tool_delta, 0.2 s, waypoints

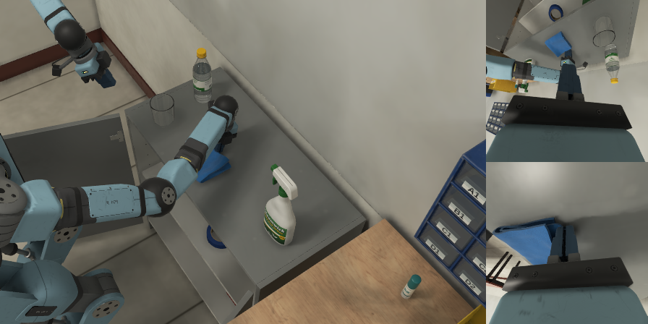R -36 1358 1090, -15 99 -8, 85 17 50, 3. L -340 1064 1076, 40 91 -3, 8 0 100, 0. Camera 2178, 3 80 60, 100 -4 0

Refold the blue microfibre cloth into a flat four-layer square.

R497498490500500500497 L500500500500500500500
